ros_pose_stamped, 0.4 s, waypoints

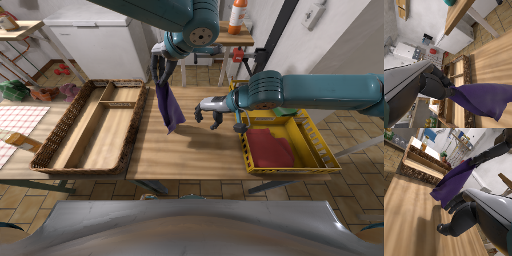R 396 -52 198, -2 9 -100, 60 80 6, 40, tips 15 20 124, 21 74 126, 4 74 125. L 478 101 315, -15 32 -94, -78 -61 -9, 0, tips 13 -39 125, 21 -51 126, 4 -50 127. Base. Head 0 57. Camera 127 0 582, 54 0 -84, 0 -100 0
right_pose: {position: {x: 0.3958, y: -0.0515, z: 0.1978}, orientation: {x: -0.314, y: -0.948, z: -0.041, w: 0.026}}
right_gripper: {position: 0.0395}
right_thumb: {thumb_x: 0.0148, thumb_y: 0.0197, thumb_z: 0.1241}
right_index: {index_x: 0.0214, index_y: 0.0743, index_z: 0.1256}
right_middle: {middle_x: 0.0041, middle_y: 0.0741, middle_z: 0.1254}
left_pose: {position: {x: 0.4781, y: 0.1011, z: 0.3154}, orientation: {x: -0.888, y: 0.424, z: 0.138, w: 0.114}}
left_gripper: {position: 0.0000}
left_thumb: {thumb_x: 0.0133, thumb_y: -0.0389, thumb_z: 0.1250}
left_index: {index_x: 0.0213, index_y: -0.0508, index_z: 0.1257}
left_middle: {middle_x: 0.0039, middle_y: -0.0500, middle_z: 0.1266}
base: {forward: 0.0000, left: 0.0000, turn_left: 0.000}
head: {pan: 0.001, tilt: 1.000}

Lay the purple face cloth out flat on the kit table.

right_pose: {position: {x: 0.3861, y: 0.0083, z: 0.1991}, orientation: {x: -0.202, y: -0.964, z: -0.027, w: -0.171}}
right_gripper: {position: 0.0396}
right_thumb: {thumb_x: 0.0149, thumb_y: 0.0194, thumb_z: 0.1241}
right_index: {index_x: 0.0214, index_y: 0.0744, index_z: 0.1256}
right_middle: {middle_x: 0.0041, middle_y: 0.0744, middle_z: 0.1254}
left_pose: {position: {x: 0.4781, y: 0.1011, z: 0.3156}, orientation: {x: -0.888, y: 0.424, z: 0.137, w: 0.114}}
left_thumb: {thumb_x: 0.0164, thumb_y: -0.0585, thumb_z: 0.1178}
left_index: {index_x: 0.0199, index_y: -0.0396, index_z: 0.1211}
left_middle: {middle_x: 0.0046, middle_y: -0.0429, middle_z: 0.1228}
base: {forward: 0.0000, left: -0.0002, turn_left: 0.000}
